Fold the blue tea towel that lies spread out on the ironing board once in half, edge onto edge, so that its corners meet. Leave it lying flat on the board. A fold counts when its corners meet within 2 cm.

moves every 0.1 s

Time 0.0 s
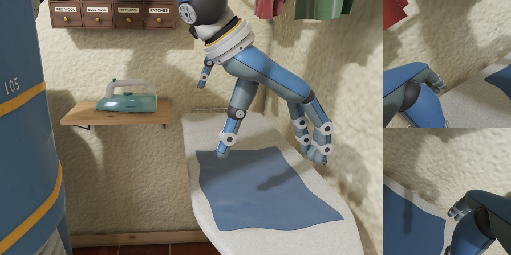C520 R541563393500600500600500507153t526483696i537667699m507668700r478668694e459408345 L535557529500600500400500493153t526517696i537333698m507332700r478331694e428410522

R498499499 L499498499
Li499500500m500503500
Li496500500m500531498r500517502
R499499498 Li493500499m501569477r500566490
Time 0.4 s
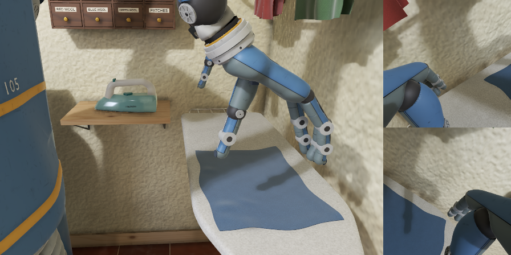C520 R541563393500600500600500507153t526483696i537667699m507668700r478668694e459408345 L535557529500600500400500493148t526517696i534333698m507353699r478343695e428410522

Li492500499m503585440r502593454
Li494500499m503560433r504578417
Lm503525453r504535427
Lm501506482
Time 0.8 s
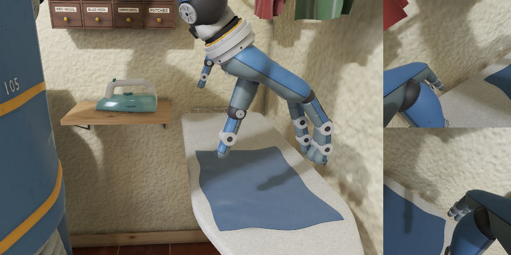C520 R541563393500600500600500507153t526483696i537667699m507668700r478668694e459408345 L535557529500600500400500493110t527518696i527334697m511429628r482436612e428410522

Lm500502490
Lm500500493
hold
hold
Ri498500500m500490500r500498500
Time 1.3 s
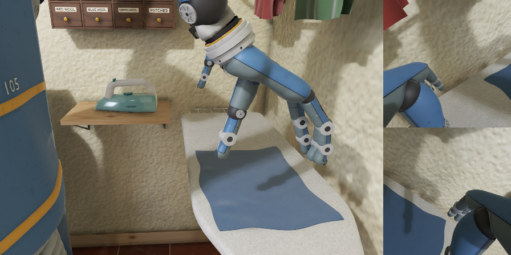C520 R541563393500600500600500507153t526483696i537667699m507668700r478668694e459408345 L535557529500600500400500493110t527518696i527334697m511430620r482436607e428410522

Ri495500500m500459492r500469500
Ri492500499m501421463r501419478
Ri492500499m503419429r503403432
Rm504451439r503437418
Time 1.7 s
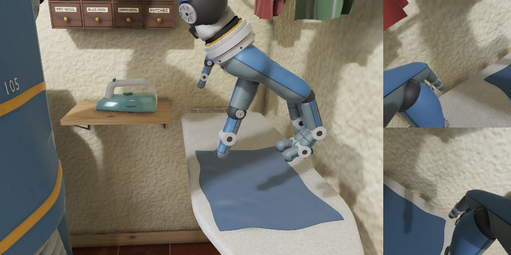C520 R541563393500600500600500507116t526483696i529663699m508586660r479584667e459408345 L535557529500600500400500493110t527518696i527334697m511430620r482436607e428410522

Rr503480440
Rm501496489r501498482
Rm500499491r501500494
Rm500500493r500501497
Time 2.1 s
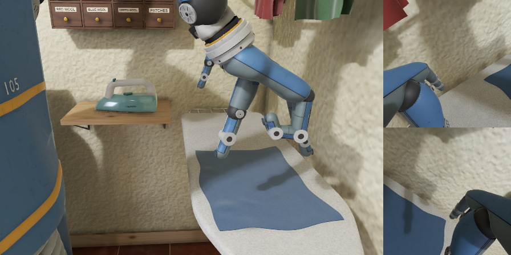C520 R541563393500600500600500507108t526482696i527663699m511570623r482563610e459408345 L535557529500600500400500493110t527518696i527334697m511430620r482436607e428410523

hold
Rt500507502i499491501 L497499497t500493502i499516503
R497500497t500512502i499487501 L495501495t500488502i499520503
R497502496i500490500 L493504490500499500500i500517501
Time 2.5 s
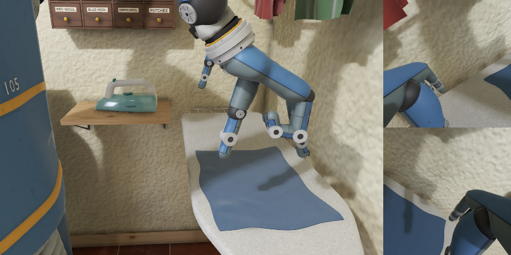C520 R541563393500600500600500507097t527489698i526653702m511570620r482565607e459408345 L535558529500600500400500493096t527511698i526348700m511430620r482436607e428410522

R496504494t499512500i500496498 L490508485500498500500t500488500i500510500
R495506493t500510500i500493499 L488511480500497500500t500490500i500510500
R495508491501499500500t500510500i500489500 L486514475500496500500t500490500i500512500
R494508490t500510500i500488500 L487514471501496500500t500490500i500511500
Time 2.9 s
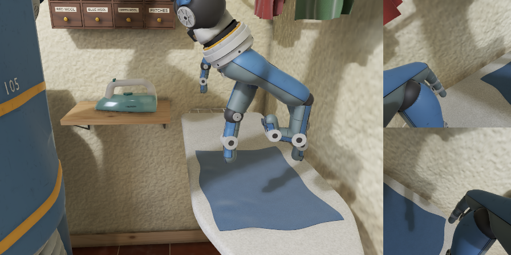C520 R540565391500600500600500507077t527503698i526643700m511570620r482565607e460409343 L532561524500600499400500490075t527497698i526363700m511430620r482436607e431408518

R494509490t500510500i500488500 L487514468501496500500t500490500i500511500
R494509490500499500500t500509500i500489500 L488513466501496500500t500491500i500512500
R495509490t500509500i500488500 L489513466500496500500t500491500i500512500
R495508490t500509500i500488500 L490513466500496500500t500491500i500505500
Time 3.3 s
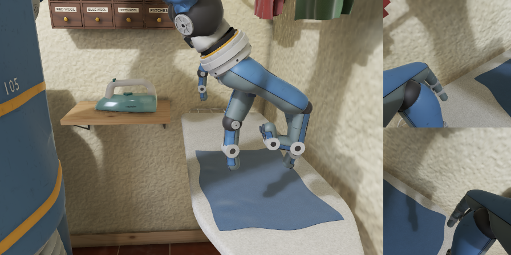C520 R539568389500600500600500508058t526515698i526628700m511570620r482565607e463410338 L529565515501600500401501486056t527485698i527377700m511430620r482436607e437406507

R495508489500499500500t500509500i500489500 L491512466500496501500t500490500i500506500
R495508489t500509500i500495500 L492511465500497501500t500490500
R495508488t500510500i500496500 L493510464500497501500t500490500
R495508488t500503500i500499500 L493510463500497500500t500499499i500503499r500500499
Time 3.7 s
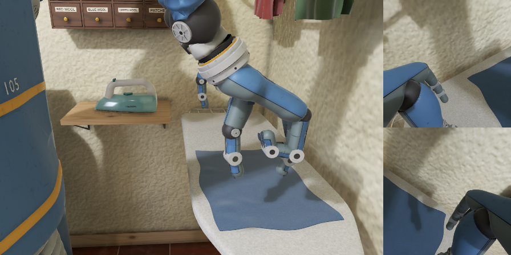C520 R538571386500600500600500509042t526526698i527619700m511570619r482565607e466412334 L527569505500600500402500482041t527473698i527382700m511430619r482436607e444406495

R495508489500499500500t500503499i500492499m500500499r500500499 L494509464500496500500t500492499i501510499m500500497r500500497
R495508489t500503500i500499500m500500501r500499500 L494510463500496500500t500499500i500501500m500500501r500500499
R495508489t500508499i500495499m500500499r500500499 L495509463500496500500t500491499i500505499m500500499r500500498
R496508488500499500500t500504500i500502500m500500501r500500501 L496509463500496500500t500498500i499495500m500500502r500500502
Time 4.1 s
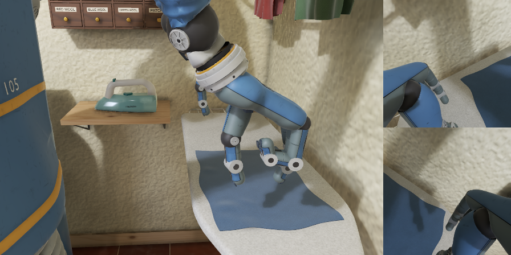C520 R537573383500600500599500510035t527531698i527615700m511570619r482564606e468414330 L526573494501600501403501477034t527468698i527387699m511430619r482436605e449407483

R496507488 L496508463500496500500
R496507489 L496508464500497500500
R496506489 L496507467500497500500
R496505491 L496506471
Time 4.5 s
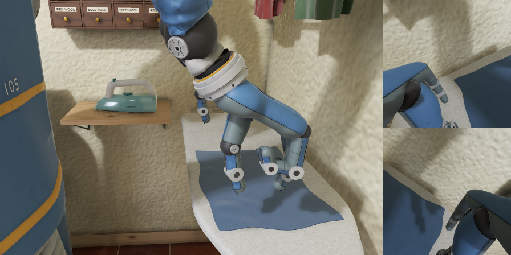C520 R536576380500600500599500511034t526533698i527616699m511570620r482565607e471415327 L525576484501600501404501474034t527467698i527384699m511430620r482436607e453408469

R497504492 L497504477500498500500
R498503494500499500500 L498502483
hold
R499500498
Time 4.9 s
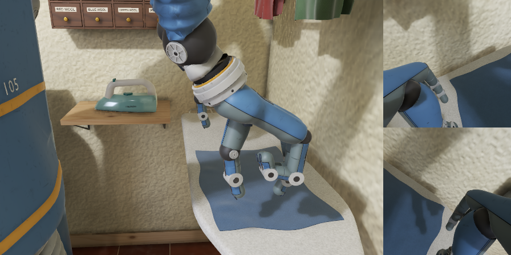C520 R536577378500600500599500512034t526533698i527616699m511570620r482565607e472417324 L525577478501600501404501472034t527467698i527383699m511430620r482436607e454409462

hold
L499499499499500500500
hold
hold
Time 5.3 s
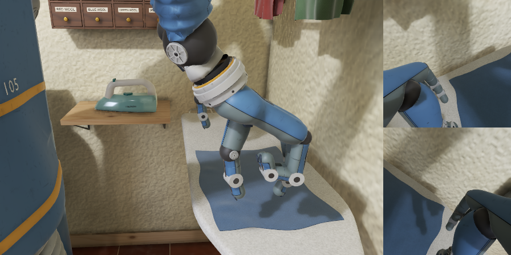C520 R536577378500600500599500512034t526533698i527616699m511570620r482565607e472417324 L525577478501600500404501472034t527467698i527383699m511430620r482436607e454409462

hold
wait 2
R498497499 L498496499
hold
hold
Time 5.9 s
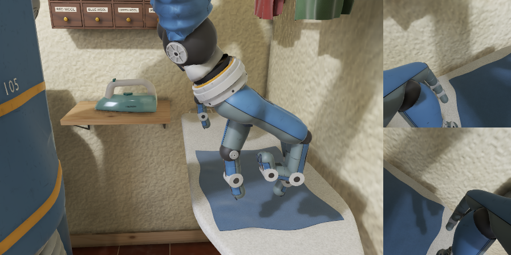C520 R536577378500600500599500512034t526533698i527616699m511570620r482565607e472416324 L525577477501600500404501472034t527467698i527383699m511430620r482436607e454409463

R498498499
hold
hold
R504501502 L505501498
R511505505 L512504496
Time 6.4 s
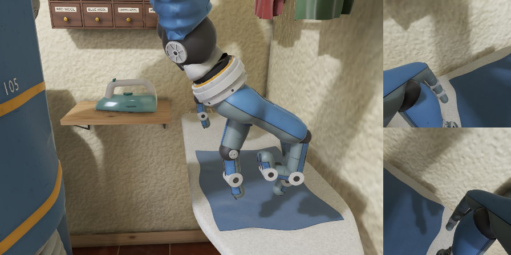C520 R536577378500600500599500512034t526533698i527616699m511570620r482565607e472416324 L525577477501600500404501472034t527467698i527383699m511430620r482436607e454409462

R521510509 L523510494
R529517513 L532516492
R535524515 L538525491500499500500
R535532516501500499500e530541517 L538532491
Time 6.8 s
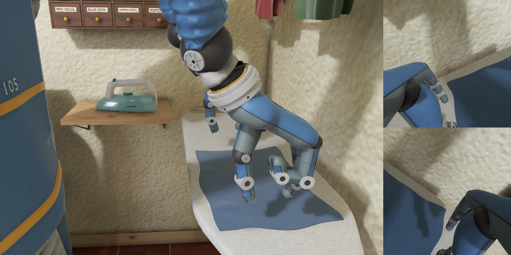C520 R543581381499600500599501512034t526533698i527616699m511570620r482565607e475421330 L533581476500600500404500472034t527467698i527383699m511430620r482436607e460414460

R530536514e532545510 L533537492
R522538510e531546504 L524538493
R513533506e527542499 L514534495
R506527503 L507527497
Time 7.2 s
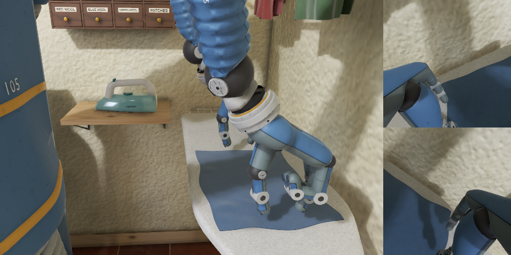C520 R552593385499600500599501512034t526533698i527616699m511570620r482565607e483432333 L542593474499600500404499471034t527467698i527383699m511430620r482436607e469425458

R501516501 L502516498
R499508500
hold
hold
